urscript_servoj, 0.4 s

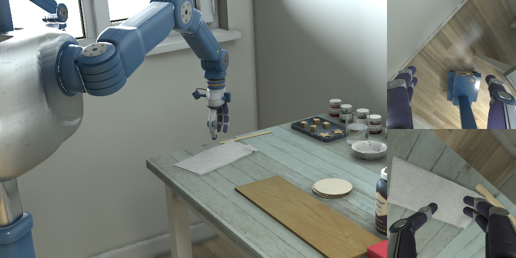R joints 110 11 62 -4 -47 -4, 651 -317 74, 0 2 -100, 100 -8 0, 48, tips 0 -35 145, 12 30 147, -12 30 147. L joints 128 0 67 0 -60 90, 659 226 229, 0 0 -100, 0 -100 0, 126, tips 0 75 145, 12 -74 147, -12 -74 147. Torso joints 728. Camera -1117 -874 759, 88 32 -34, 31 -95 -8
servoj([1.9265, 0.1958, 1.0897, -0.0611, -0.8134, -0.0629]) # right
rq_move(157) # right
set_thumb([0.000, -0.035, 0.145]) # right
set_index([0.012, 0.030, 0.147]) # right
set_middle([-0.012, 0.030, 0.147]) # right
servoj([2.2264, -0.0003, 1.1613, -0.0017, -1.0484, 1.5729]) # left
rq_move(0) # left
set_thumb([0.000, 0.075, 0.145]) # left
set_index([0.012, -0.074, 0.147]) # left
set_middle([-0.012, -0.074, 0.147]) # left
set_torso([0.728])

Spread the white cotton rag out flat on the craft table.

servoj([1.9363, 0.1761, 1.1435, -0.0476, -0.7667, 0.7093]) # right
rq_move(162) # right
set_thumb([0.000, -0.032, 0.145]) # right
set_index([0.012, 0.032, 0.147]) # right
set_middle([-0.012, 0.031, 0.146]) # right
servoj([2.2256, -0.0007, 1.1597, -0.0015, -1.0491, 1.5731]) # left
